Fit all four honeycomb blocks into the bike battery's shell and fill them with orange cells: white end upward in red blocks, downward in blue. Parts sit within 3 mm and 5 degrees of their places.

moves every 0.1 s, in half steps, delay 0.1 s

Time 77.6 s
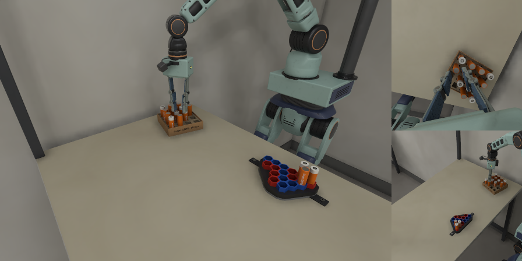C530 R484584452500600500406500533032e553463470

R499526497
R499526497
R500518500
R502510501
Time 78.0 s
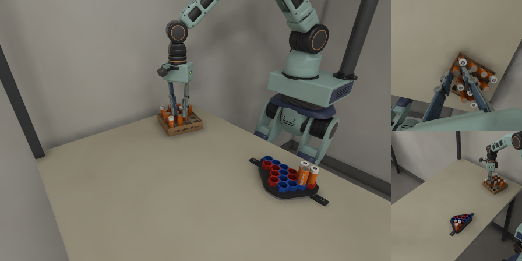C530 R484589451500600500406500533032e552465469

R500506500
hold
hold
R500500500500500500479
hold
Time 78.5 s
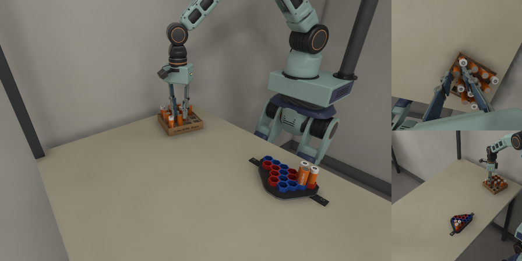C530 R484590451500600500406500533032e551466469

hold
hold
hold
hold
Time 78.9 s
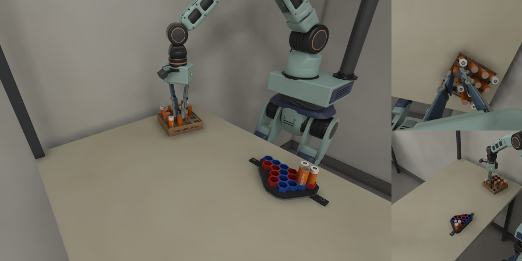C530 R484590451500600500406500533020e551466469

hold
hold
R500484500
R500468500
R503452499
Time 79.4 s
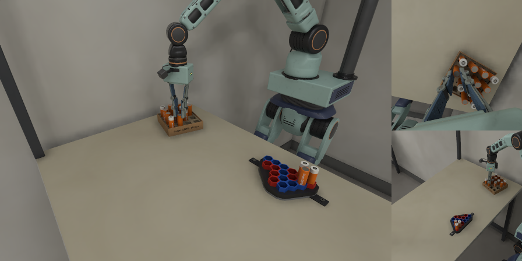C530 R484589451500600500406500533020e551465469

R507446493
R527454472
R549472448
R564490431
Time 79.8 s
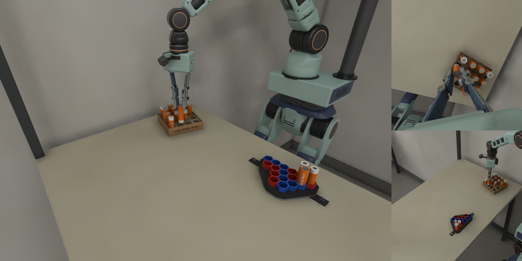C530 R487579449500600499406500533020e557460470

R573496425
R575500422
R576500420
R575500422
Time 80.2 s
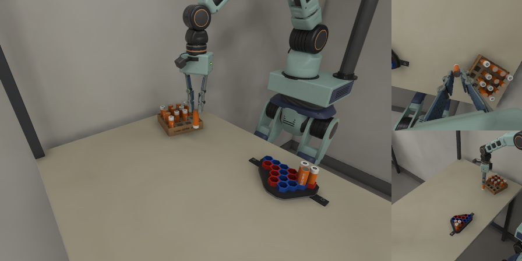C530 R502577433500600500406500533020e566456464

R575500422
R575500422
R576500420
R576500420
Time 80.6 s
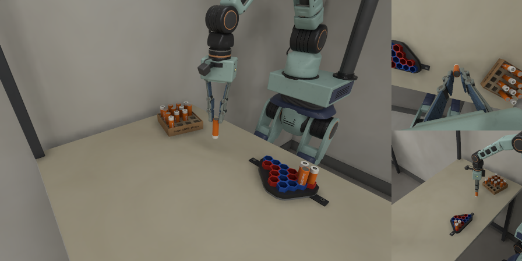C530 R519577416500600500406500533020e574454459

R576500420
R574500423498500499500
R575500422
R575500422
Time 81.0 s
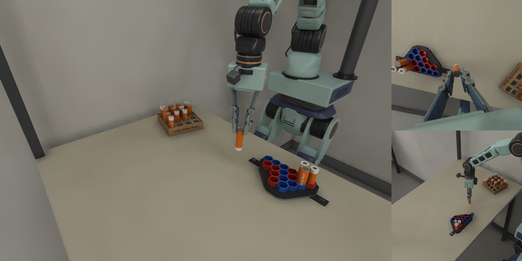C530 R536577398500600500406500533020e581454452

R575502422
R575504422e533516459
R573506425
R562512435
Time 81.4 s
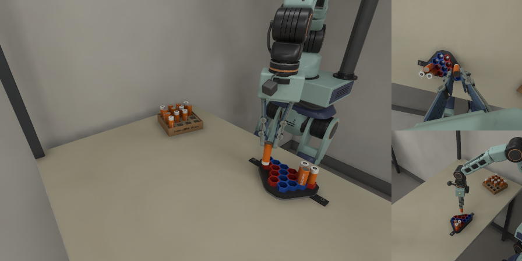C530 R553578381500600500406500533020e587457444

R553514446
R534512465
R521508478
R508504491
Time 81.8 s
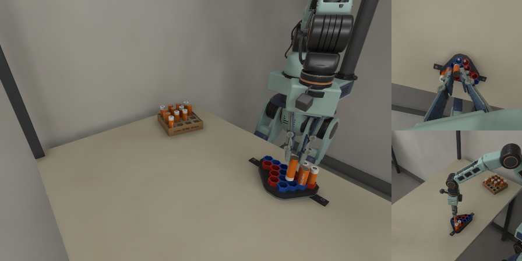C530 R564581369500600500406500533020e591461437

hold
hold
hold
hold
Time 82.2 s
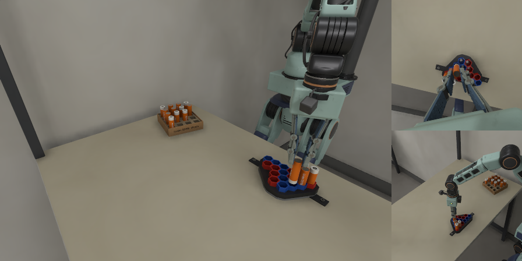C530 R565581368500600499406500533020e592462436

R500500500
R501504498
R501508498
R500510500
R500510500
R500510500
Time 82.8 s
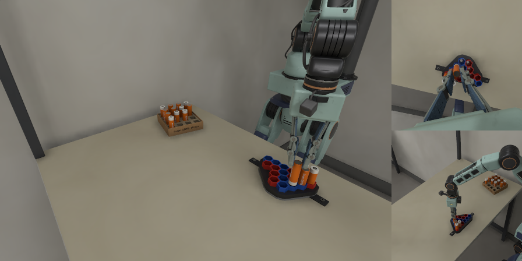C530 R565583368500600500406500533020e591462436

R500510500
R500510500
R500510500
R500510500
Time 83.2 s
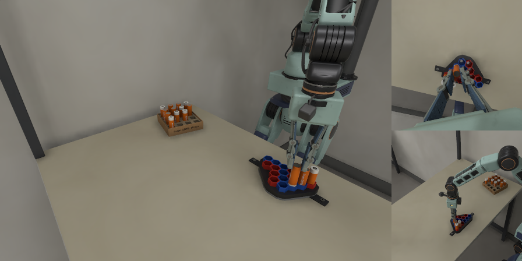C530 R565585368500600500406500533020e591463435

R502508501
hold
R500500500
hold
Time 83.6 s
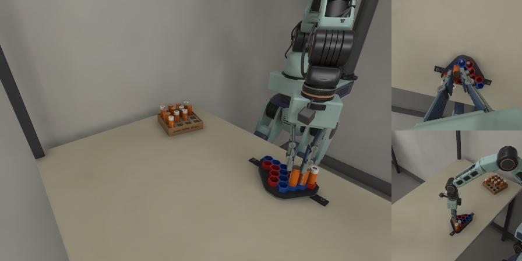C530 R566587368500600499406500533020e591464434

hold
R500500500502500501512
hold
hold
hold
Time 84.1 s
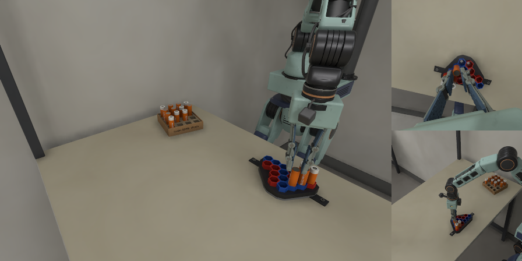C530 R566587368500600500406500533027e591464434

hold
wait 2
R499486502
R493470507
R473460525
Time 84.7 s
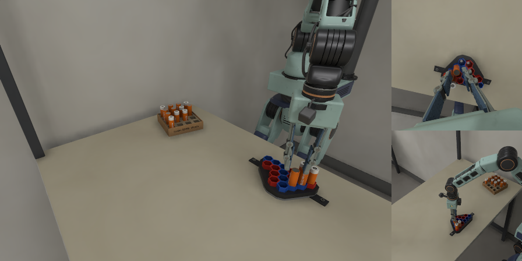C530 R565585368500600500406500533032e591464434

R452460543
R434468560
R426480567
R421490571
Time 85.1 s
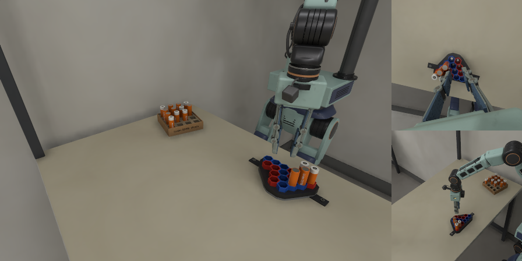C530 R556577376500600500406500533032e589458442

R422496572
R423500570
R422500569
R423498570
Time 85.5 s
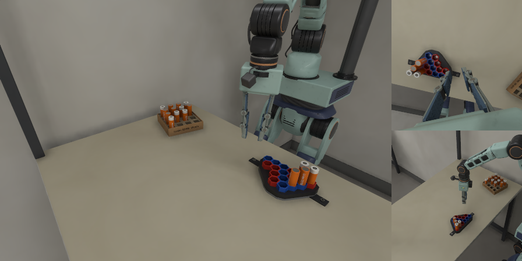C530 R538576392500600500406500533032e582455450

R423498570
R422498572
R422500572
R423500570
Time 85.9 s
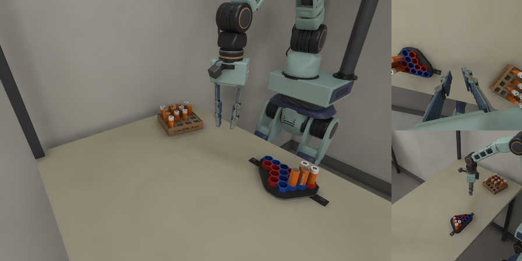C530 R521576408500600500406500533032e575455456

R422498569
R421498571
R422500572
R423500570
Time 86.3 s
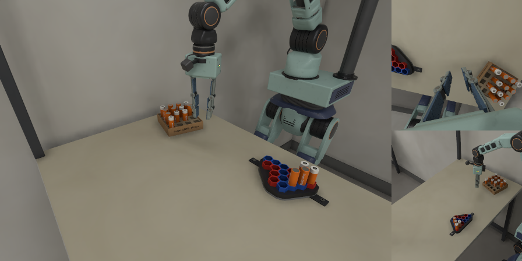C530 R503575423500600500406500533032e566457461

R421502571
R422508572e457526513
R428516566e458530511
R441528553e457532513
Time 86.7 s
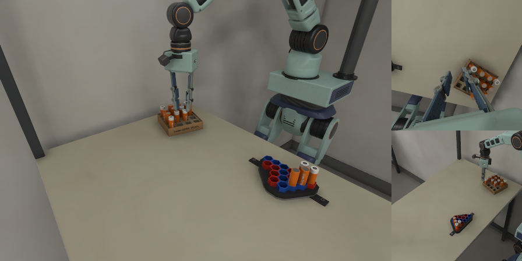C530 R486576439500600500406500533032e557462466

R457536539
R476532520
R490524508
R500512500
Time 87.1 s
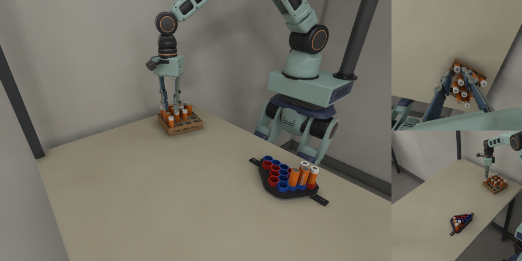C530 R476583448500600500406500533032e549468468

hold
R500500500
hold
hold
R500514500
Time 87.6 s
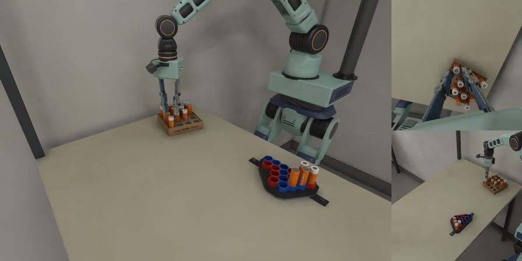C530 R476584448500600500406500533032e549469468

R500526500
R500526500
R498518499
R500510500
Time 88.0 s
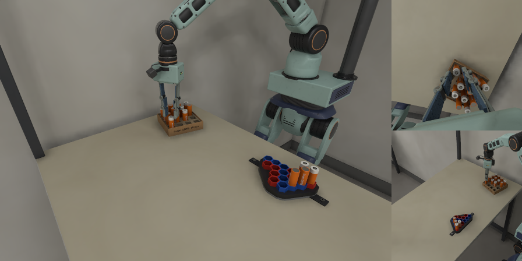C530 R476589448500600500406500533032e547470467

R500506500
hold
hold
R500500500500500500479
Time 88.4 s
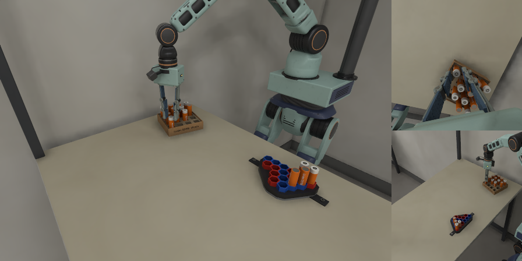C530 R476590448500600500406500533032e546471467

hold
hold
hold
hold
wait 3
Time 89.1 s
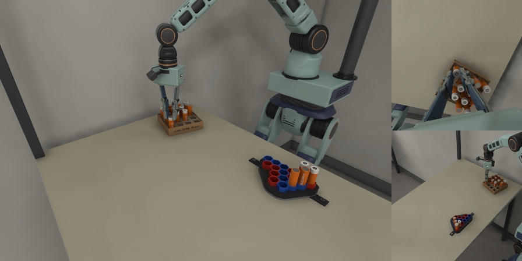C530 R476590448500600500406500533020e546471467

hold
hold
R500484500
R500468500
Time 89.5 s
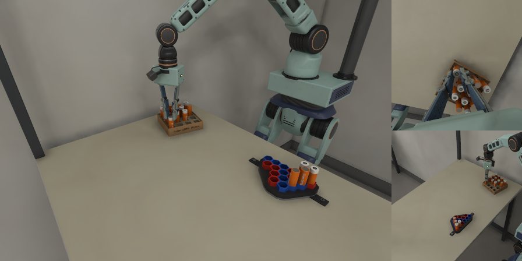C530 R476590448500600500406500533020e546471467

R501452498
R509446494
R532454475
R556474455
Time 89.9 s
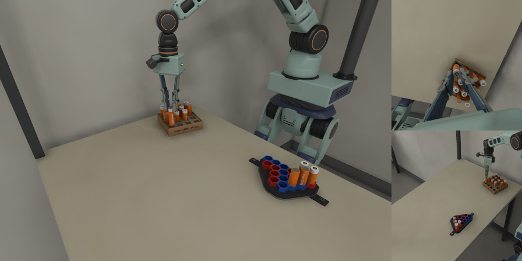C530 R477579447499600500406499533020e550467468

R572488437
R582498433
R584500432
R583500431
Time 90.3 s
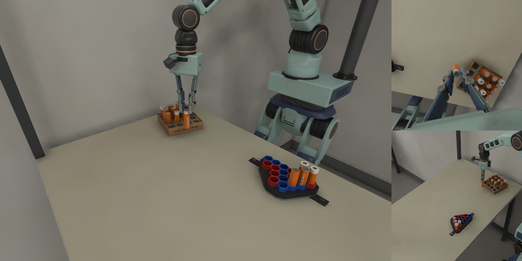C530 R494577433499600500406499533020e560460464

R583500431
R585500431
R584500432
R583500431
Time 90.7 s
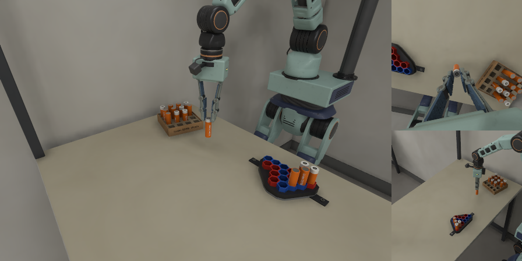C530 R513577418499600500406499533020e570456460

R584500430
R585500431
R585500431
R584500432
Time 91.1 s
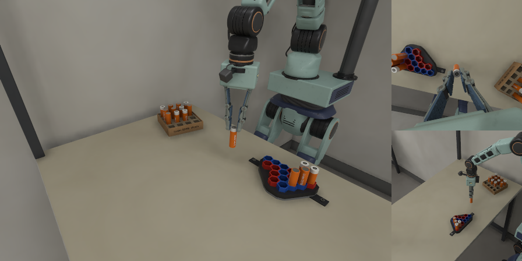C530 R532577403499600500406499533020e579454455

R587500429
R587502429e537506467
R583504431
R580506432498500499500
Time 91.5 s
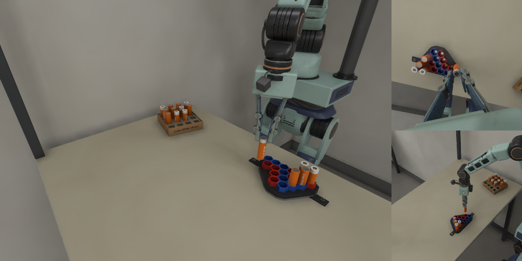C530 R551578388499600501406499533020e586455448

R572510441
R558514452
R542512467
R523508481
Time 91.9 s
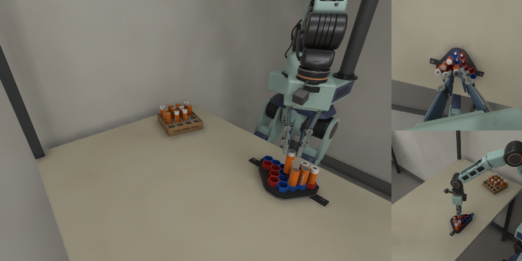C530 R566580376500600501406499533020e592458441

R510504492
hold
hold
hold
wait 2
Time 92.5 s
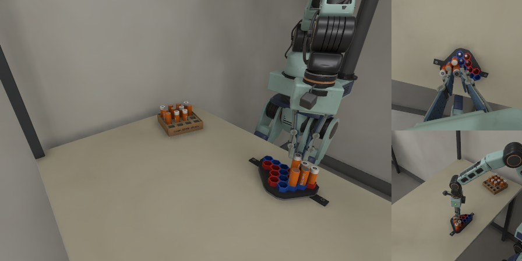C530 R568581374500600500406500533020e593459440

R500504500
R500508500
R500510500
R500510500
R502508501
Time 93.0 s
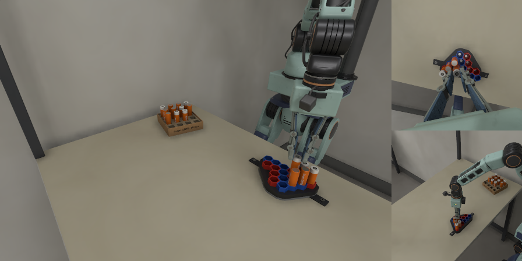C530 R568583374500600500406500533020e593459439

R502508501
R500510500
R500510500
R500510500
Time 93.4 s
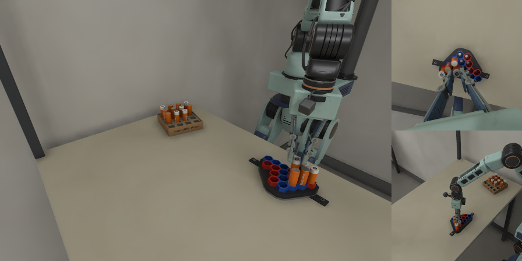C530 R568585374500600500406500533020e592460438

R500508500
hold
hold
hold
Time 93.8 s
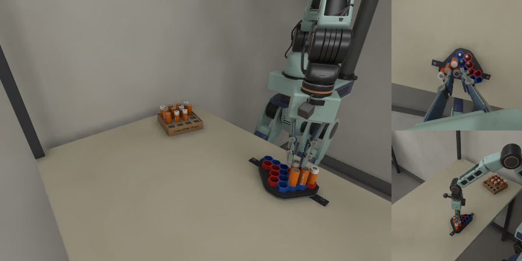C530 R568587374500600500406500533020e592461438

R500500500500500500512
hold
hold
hold
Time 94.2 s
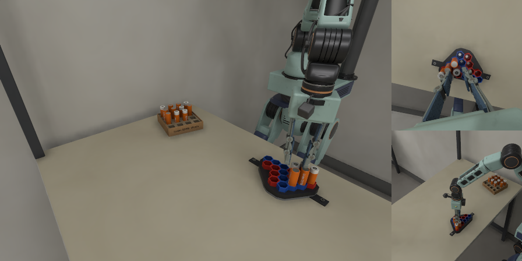C530 R568587374500600500406500533032e592461437

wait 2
R499484502
R491470506
R470460526
R444460548
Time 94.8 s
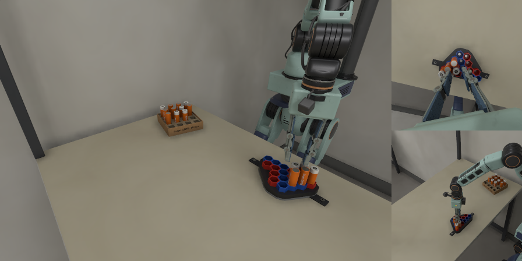C530 R567583375500600500406500533032e592459439

R428468563
R421482571
R418492571
R419496570
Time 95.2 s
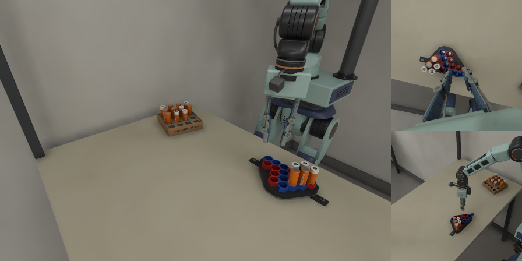C530 R552577387500600500406500533032e588454449

R418498571
R415500572
R417500573
R419498570
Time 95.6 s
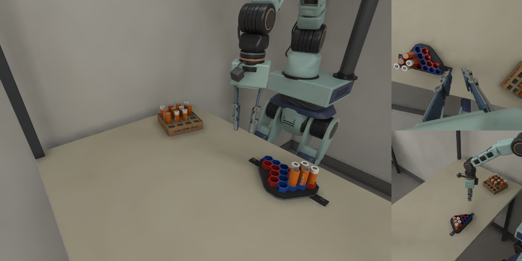C530 R534576403500600500406500533032e581453455

R418498571
R418498571
R419500570
R418500571
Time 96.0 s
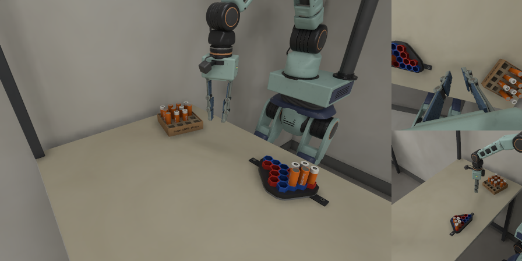C530 R515576419500600499406500533032e573454461

R417498573
R417498573
R421500571
R418502571
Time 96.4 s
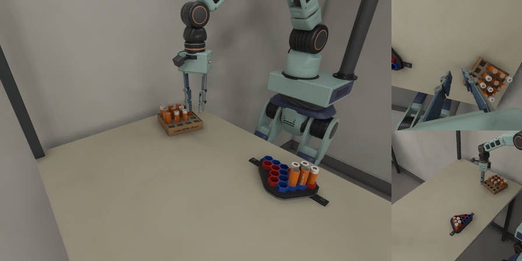C530 R497575434500600499406501533032e564457466

R418508571e452530513
R420516568e450534512
R435526556502500501500e454536514
R453534541
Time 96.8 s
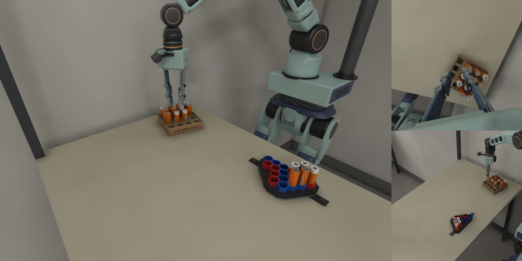C530 R479577450501600500406501533032e552464469

R475534522
R491526506
R500512500
R500504500
